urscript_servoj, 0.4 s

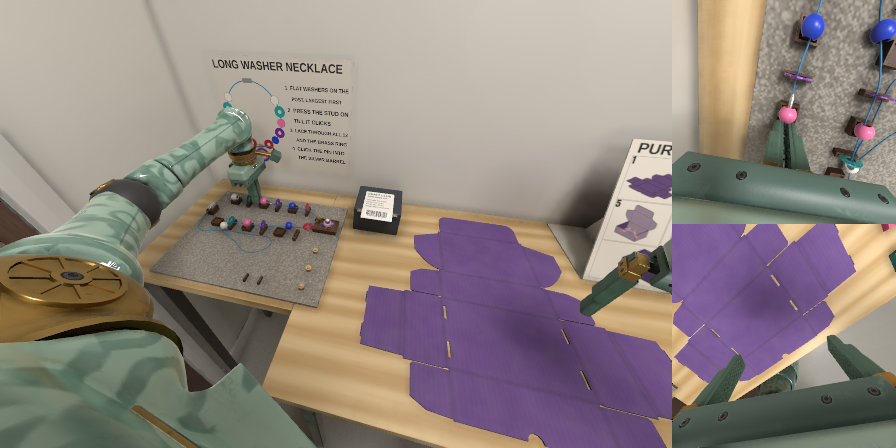R joints 116 39 -94 105 -113 113 -151, 468 -162 175, 0 0 -100, 0 -100 0, 110. L joints 49 66 -25 68 110 -122 -34, 463 599 28, 2 -3 -100, -91 -42 0, 4. Torso joints 299. Base. Head 38 42. Camera 147 52 453, 58 46 -67, 62 -79 0
servoj([2.0201, 0.6756, -1.6492, 1.8362, -1.9676, 1.9738, -2.6327]) # right
rq_move(0) # right
servoj([0.8574, 1.1573, -0.4344, 1.1807, 1.9208, -2.1225, -0.5944]) # left
rq_move(245) # left
set_torso([0.299])
set_base([0.000, 0.000, 0.0000])
set_head([0.6650, 0.7338])

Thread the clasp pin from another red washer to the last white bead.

servoj([0.8500, 1.1627, -0.4245, 1.1672, 1.9300, -2.1152, -0.6155]) # left
rq_move(255) # left
set_base([0.000, 0.000, 0.0002])
